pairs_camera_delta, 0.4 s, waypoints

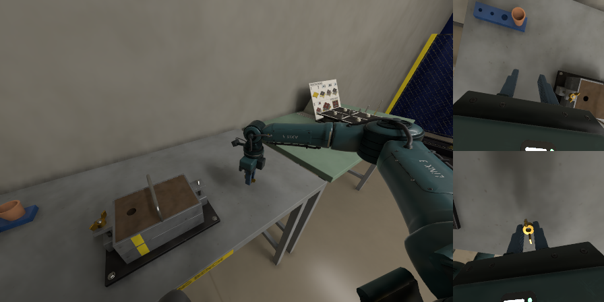R 93 113 599, 0 84 54, 55 -45 70, 20. L -511 114 251, -24 55 80, 83 -31 46, 41. Base. Camera 477, 0 -84 -55

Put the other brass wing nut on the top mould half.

R: position x=-132 y=-34 z=-86 rotation rx=+0.2 ry=-11.3 rz=-7.6 grip=-10 | L: position x=+0 y=+0 z=+0 | base forward=+0 left=+0 turn_left=+0.0
